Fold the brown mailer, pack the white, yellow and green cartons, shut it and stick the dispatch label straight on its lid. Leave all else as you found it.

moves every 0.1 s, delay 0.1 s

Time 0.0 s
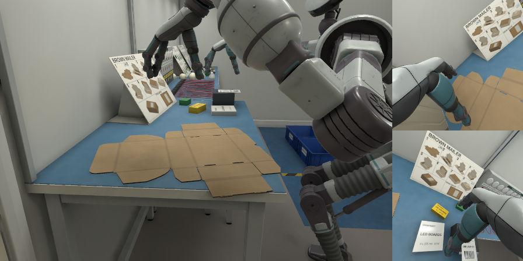C519 R532534566500600500408500538119t521487652i530630654m506630655e587522660 L486521442500600500592500461119t521514652i530370654m506370654e575538373

hold
B498501501
B494505504
B487510508
B480516512
B473520515
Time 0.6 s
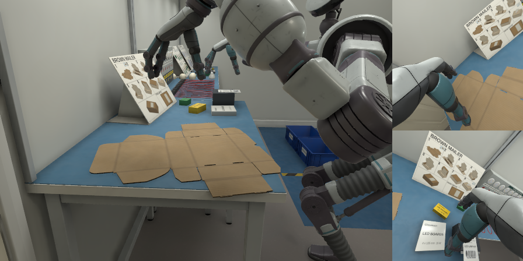C519 R533534562500600499407501537119t521487652i530630654m506630655e587522653 L489521437500600499593500462119t521513652i530370654m506370654e581538366

B468525519
B463528522
B458532525
B454534527
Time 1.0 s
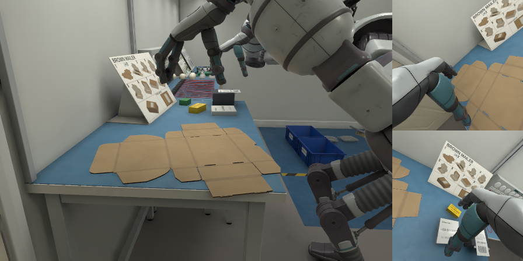C519 R539534539500600500405501532119t521487652i530630654m506630655e589522632 L502521412500600499594500467119t521513652i530370654m506370654e599538345

B452536529
B450537530
B449538530
B448538530
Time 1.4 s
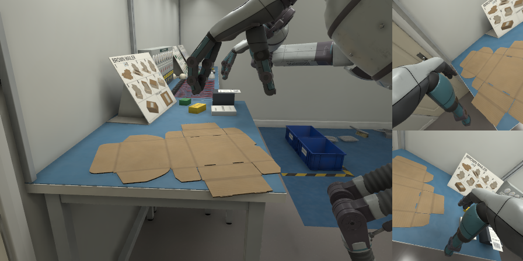C519 R551534506500600500403500524119t521487652i530630654m506630655e592522603 L524521377500600500597500475119t521514652i530370654m506370654e627538318

B450538530
B451537529
B454534527
B458531525
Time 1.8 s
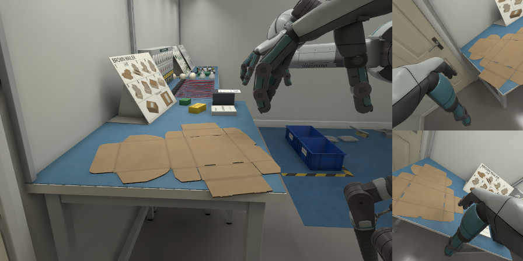C519 R565534474500600500401500515119t521487652i530630654m506630655e598521575 L549521343500600500599500483119t521514652i530370654m506370654e656538294

B463528522
B468525519
B474520516
B480516513
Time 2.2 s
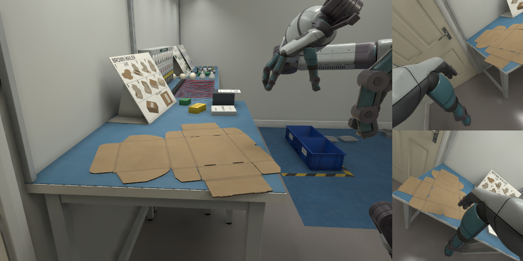C519 R577534452500600500400500510119t521487652i530630654m506630655e604521556 L570521320499600500599501489119t521514652i530370654m506370654e677539279

B486511508
B493505504
hold
hold
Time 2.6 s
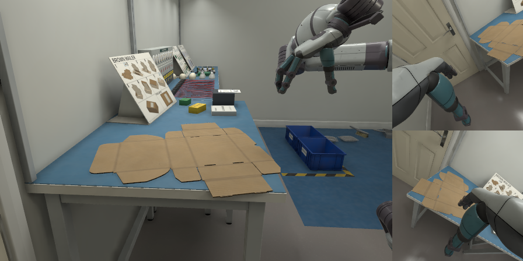C519 R582533445500600500400500507119t521487652i530630654m506630655e605521551 L577521312499600500600501491119t521514652i530370654m506370654e683539275

hold
hold
hold
hold
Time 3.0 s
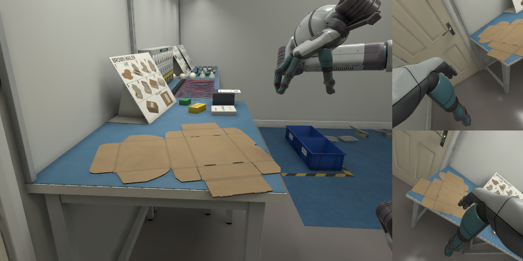C519 R581534445500600500400500507119t521487652i530630654m506630655e605522551 L576521313500600500600500491119t521514652i530370654m506370654e683538275

hold
hold
hold
R500501500
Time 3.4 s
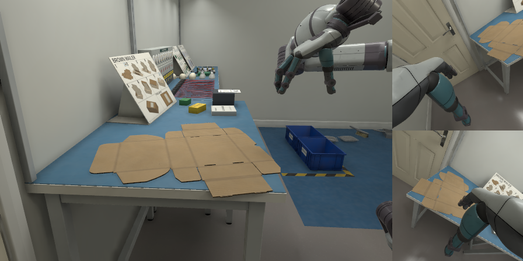C519 R581534445500600500400500507119t521487652i530630654m506630655e605522551 L576521313500600500600500491119t521514652i530370654m506370654e683538275

Re502497502 L500501500e501500501
Re504495502 Le502499502
Re505494503 Le503499503
Re505495503 Le503499503
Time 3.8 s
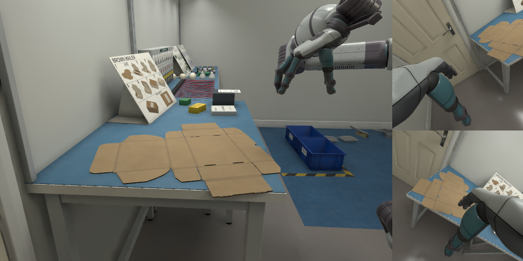C519 R581534445500600500400500507119t521487652i530630654m506630655e606520552 L576521313500600500600500491119t521514652i530370654m506370654e684538276

Re506494503 Le503499503
R500501500e506492504 Le504498504
Re507491504 L500501500e504497504
Re507491504 Le505497505
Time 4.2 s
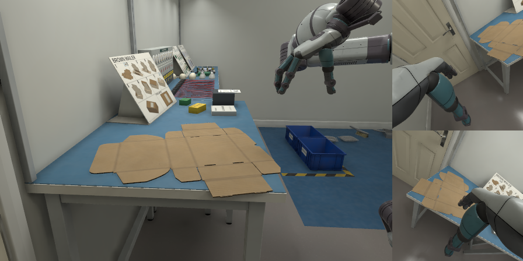C519 R581534445500600500400500507119t521487652i530630654m506630655e609517553 L576521313500600500600500491119t521514652i530370654m506370654e685537277

Re508490504 Le505497505
R500501500e508489505 Le505496505
Re507489504 Le505496505
Re507491504 Le505496505
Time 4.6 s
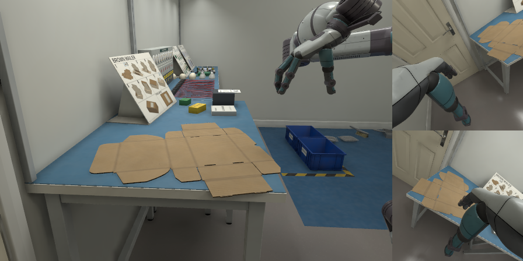C519 R581534445500600500400500507119t521487652i530630654m506630655e612512555 L576521313500600500600500491119t521514652i530370654m506370654e687536279

Re507490503 Le505496506
Re508489504 Le506495506
Re508488504 Le506494506
Re508488504 Le507494506
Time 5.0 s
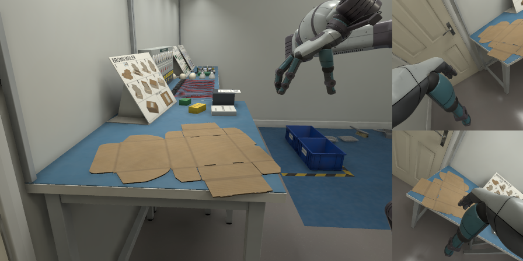C519 R581534445500600500400500507119t521487652i530630654m506630655e614508556 L576521313500600500600500491119t521514652i530370654m506370654e689534281

Re508487504 Le506494506
R500500500e508487503 Le507494506
Re508486503 Le506493507
Re509485503 L500499500e507492507
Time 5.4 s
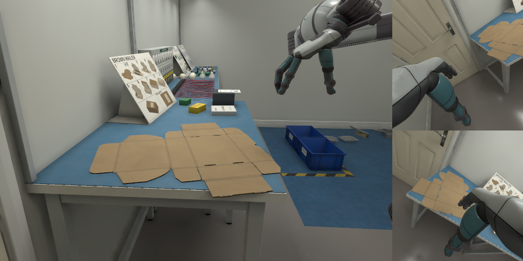C519 R582534445500600500400500507119t521487652i530630654m506630655e618503557 L576521313500600500600500491119t521514652i530370654m506370654e692531284

R500499500e507487503 Le506493506
Re506491502 L501499500e505495504
Le503497503
R500498500
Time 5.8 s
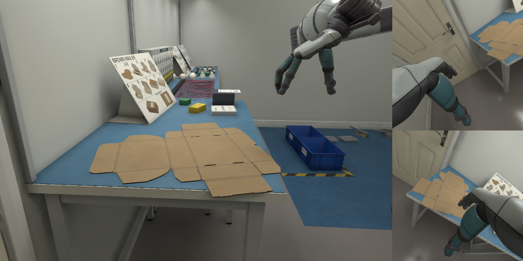C519 R582534445500600500400500507119t521487652i530630654m506630655e620498558 L577521313500600500600500491119t521514652i530370654m506370654e694529286

hold
R500499500
hold
hold
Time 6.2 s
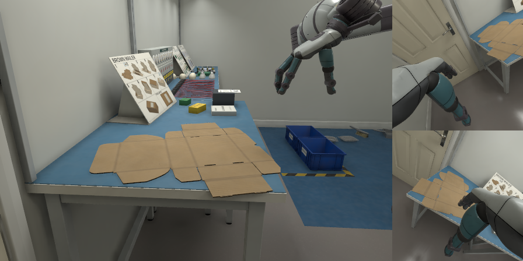C519 R582534445500600500400500507119t521487652i530630654m506630655e620498558 L576521313500600500600500491119t521514652i530370654m506370654e694529286

hold
R481504511500499499500t500503501i500497501m500497500 L486507516500498499500t500497501i500503501m500503500
R463510521500497497500i500498501m500499500e512496518 L471515533500497497500i500502501m500501500
R451514529500497496500t500512503i500493502m500496500e514495520 L462520543500497496500t500488503i500508502m500504500e464489502
R450515529500496497500t500502500i500497500e511496516 L462520544500497497500t500498500i500503500e459498510
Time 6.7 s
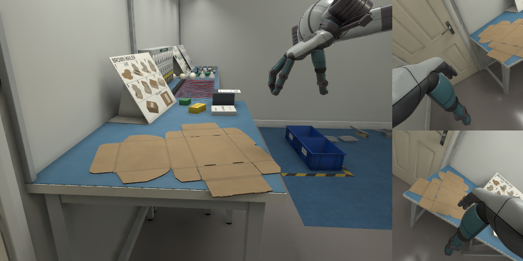C519 R573536450503600501400503505118t521489653i530627655m506629654e623497563 L570525321503600500600497494118t521511653i530373655m506372654e686524286

R451515527500496497500t500502500i500497499m500494500e509500513 L463522543501496498500t500498500i500503499m500506500e457508517
R452513526499496498500t500502499i500497498m500494500e507500510 L464520542501496498500t500498499i500501498m500506500e455513522
R452512526499497498500t500507500i500495499m500492500e505499507 L464520542500496498500t500493500i500505498m500508500e453517528
R452514527500497498500t500510500i500493499m500491500e502500503 L464520543500496498500t500490500i500507499m500509500
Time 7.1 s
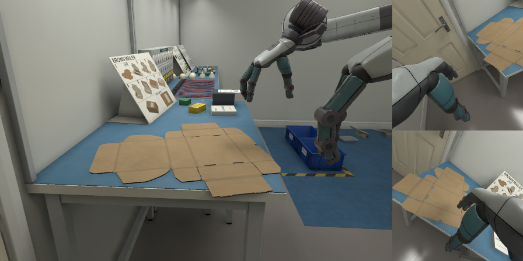C519 R554542461508600501400508499104t522496653i530618655m506621654e626496566 L556533338508600500600492499104t522504653i530382655m506379654e667529294

R451514528500497498500t500510500i500491500m500490500 L463520543500496497500t500490500i500504500m500510500
R451513527499496498500t500509500i500496500m500490500 L463521542501497497500t500491500i500505500m500510500
R452513527499496498500t500504500i500496500m500495500e496500494 L464521542500497498500t500496500i500505500m500505500
R452513526500497498500t500504500i500494500m500495500e493498491 L465520542500496498500t500496500i500506500m500505500
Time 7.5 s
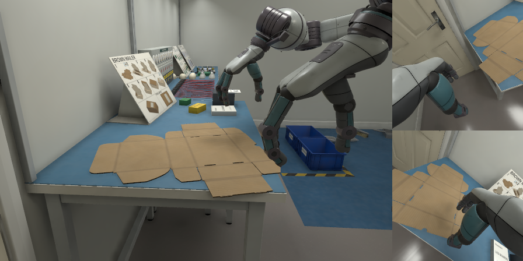C519 R534548472513599501401513494082t522507653i530611655m506609654e625497565 L541542355513599501599487505082t522493653i530389655m506391654e650535309

R452513527500497498500t500506500i500490500m500495500e491498488 L465519542500496498500t500494500i500507500m500505500
R452514527500497498500t500509500i500490500m500494500e489501484 L464521542500496497500t500491500i500506500m500506500
R451513527500496498500t500510500i500495500m500492500e487500481 L463521542500496498500t500490500i500508500m500508500
R451514527500496498500t500510500i500495500e485500476 L464521542500496498500t500491500
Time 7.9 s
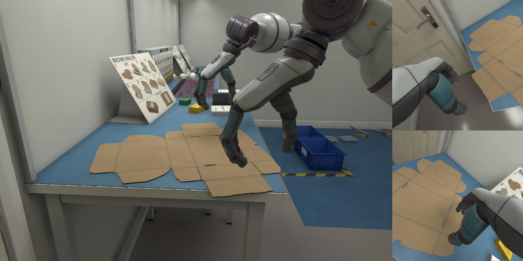C519 R516553482518598502402518490066t522515653i530600655m506603654e620496558 L527550371517598502598482510068t522485653i530397655m506397654e635538326

R452514527500497498500t500509500i500495500m500493500e483500472 L465521542500497498500t500491500i500507500m500507500
R454514525500497498500t500508500i500494500m500494500e482499467 L465520541500497498500t500492500i500506500m500506500
R462522521500497499500t500502500i500495500m500495500 L471528534500497498500t500498500i500505500m500505500
R471527516501498500500t500503500i500495500m500495500 L478531525500497499500t500497500i500505500m500505500
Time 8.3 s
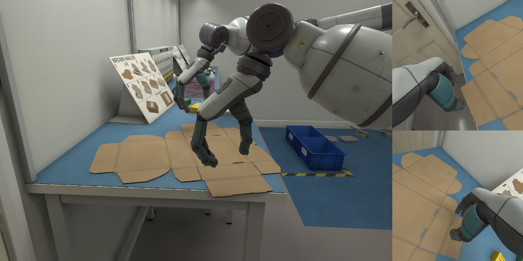C519 R497559493522597503404523485048t522526654i530594655m506594654e613496545 L513559388522598503596478515048t522475654i529405655m506406654e623537343

R484521509i500495500m500495500 L489524513i500505500m500505500
R494508502t500506499m500498500 L496509505t500499500i500501500m500501500
Rt500501500i500499500m500499500 Lt500492498i500505499m500502499
Rm500499500 Lt500499500i500501500m500501500
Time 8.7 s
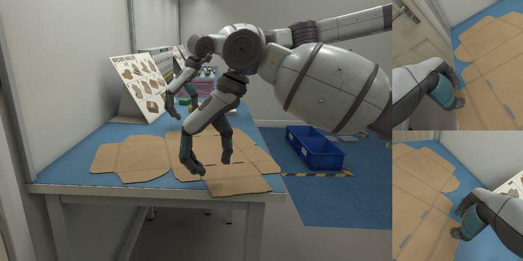C519 R491566496522597504404523484039t522529653i530588655m506589654e611498540 L509566393523597504596477517043t522473653i529410655m506410654e621539347

R500501501500500500500 Lt500495499i500504500m500502500
Lt499503501i500500501m500501501
hold
R500499499
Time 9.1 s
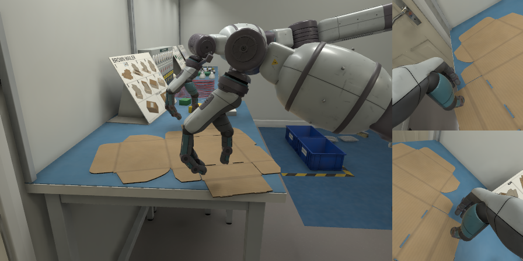C519 R491566496522597504404523484040t522528653i530588655m506589654e611498540 L509566393522597504596478517038t521470653i529413655m506412655e622539347

hold
R500498499
R500499499
R499499499
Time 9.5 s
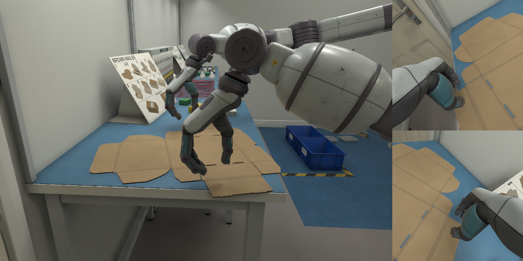C519 R491566496522597504404523484040t522528653i530588655m506588654e611498540 L509566393522597504596478517039t521472654i529412655m506412655e622539347

hold
hold
hold
R501506499 L500505500
R501517498500499500500 L499513501
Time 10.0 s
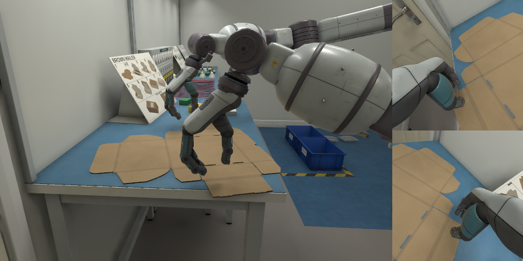C519 R491566496522597504404523484040t522528653i530588655m506588654e611498540 L509566393522597504596478517039t521472654i529412655m506412655e622539347

R501524497 L500519501
R500522498 L500519501
R500516500 L500514500500499500500
R501510501 L501508500
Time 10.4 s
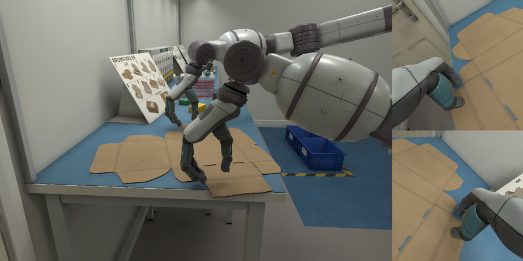C519 R491574495522597504404523483040t522528653i530588655m506588654e611502538 L509573393522597504596477517039t521472654i529412655m506412655e623541348

R501505501 L501504501
R501503501 L501504501
R502505500 L502505501
R504505499 L503504502
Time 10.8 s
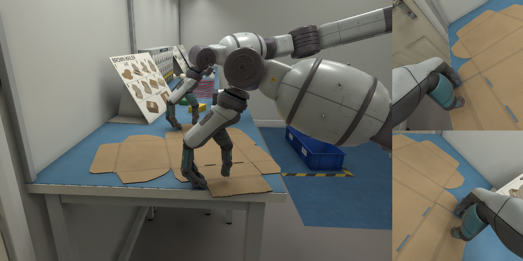C519 R492576495522597504404522483040t522528653i530588655m506588654e612503538 L509575394522597504596478518039t521472654i529412655m506412655e624542348

R505506498 L505505503
R506506498i501500500 L505505504
R510505500500501499500 L504504503500502499500
R517505502500503499500i501499500 L503504503500504499500i501500499
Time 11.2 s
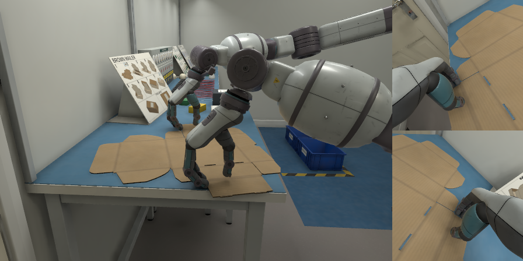C519 R494576494521598504404521483040t522528653i530589654m506589654e613504541 L511575395521598504596479518040t521472654i529412655m506412655e625543348

R522504504500505499500 L502504503500506499500
R524503505500506499500 L502504503500507499500
R524502505500506498500 L502503503500507499500m500499500
R523502504500506498500 L501503503500506499500
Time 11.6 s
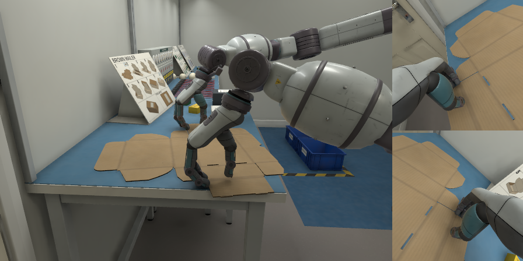C519 R502576496521598502403521490040t522528654i530588654m506589655e619506551 L511575395521598502597479510039t521472654i530412654m506413655e625543346

R523501504500506498500 L501503503500506499500i501499501
R524501503500506499500 L502504504500507499500
R524501504500506499500i499500501 L502504505500507499500i501498501
R524501503500506499500 L502504505500507499500
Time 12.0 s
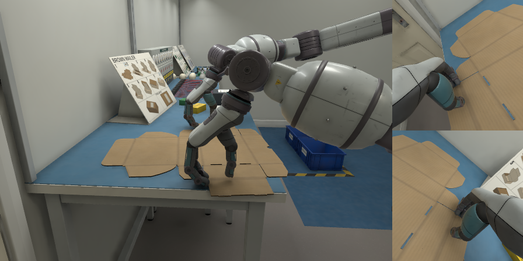C519 R511576497521598500402521498040t522528654i530588654m506589655e625507560 L512575396521598500598479502039t521472654i530413654m506412655e625543346

R523501503500506499500i499500500 L502504505500507499500
R523501503500506498500m500499500 L502504505500507498500i501497501
R518501502500505498500 L502504504500505498500
hold
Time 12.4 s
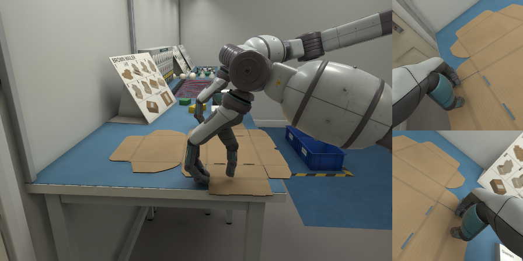C519 R521576498522598498403522507040t522528654i529588655m506589655e630508566 L512575397522598498597478494040t521472654i530413654m506412655e625542346

Ri501500500
R499501500 L501505502
L501505502500501499500i500497501
R500499500 L501503503
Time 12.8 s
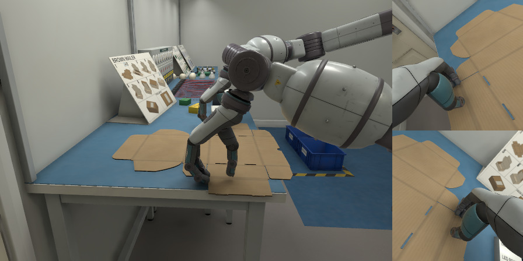C519 R522576499522597498403522508040t522528654i530588655m506589655e630508566 L512575397522598498597478493040t521472654i530413654m506411655e625542345

R501489498500500502500i500501500 L499494505500502499500
R503478496499500504500 L498485509501504500500t500501500i501496501
R510474490498500510500 L500482516502509502500i501496501
R520478483497499515500e520499523 L504486523502514504500
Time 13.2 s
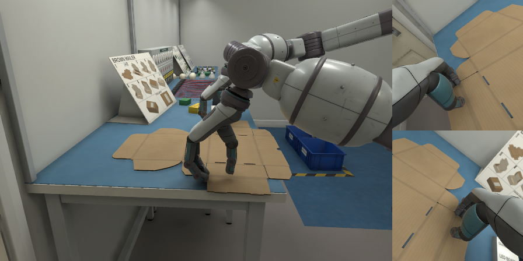C519 R522571499519598498402519509040t522528654i528588655m506589655e632507570 L512572399521598498597479490042t521472654i529411655m506410655e624541346

R527482475496498519500 L507491531503518505500t500501500i503497500m500500499
R528485480497499519500 L505492527503518506500i500502499m500500499
R531490477496499519500 L506495528503518505500t500502500i499501499m500498500
R534493475496499519500 L505495528503518505500i499501499m500499500
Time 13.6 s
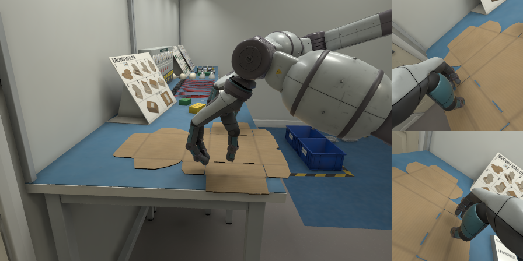C519 R531563490493600494400494507040t522528654i530589655m506588655e642510578 L514568410513599496593487467043t521473654i530409655m506411654e625542347

R540498471496499519500e527521512 L506495528503518505500t500502500i500499500m500498501
R543503468497498519500e526525508 L506493528503517506500m500499500
R545506467497497519500e526530504 L506494526503517506500t500502500m500498500
R546507467497497519500e526534500 L505497524503517505500t500501500m500499500
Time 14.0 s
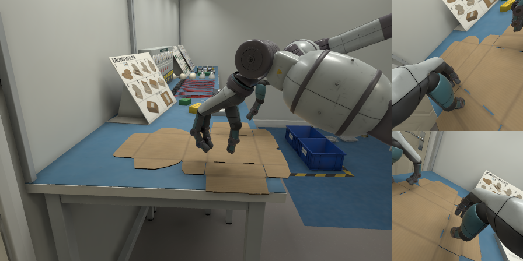C519 R546562478467594489406468506040t522528654i530589655m506588655e653520582 L516566421504600497583495444046t521475654i530409655m506409654e625543348

R545507466496497520500e526536496 L504503522503518503500t500502500i500498500m500498500
R545507466496497520500e526537492 L504510520502517502500
R545508466496498519500e526538489 L503521514501512500500i500499500
R542507469497498518500e524536487 L502526508501506500500
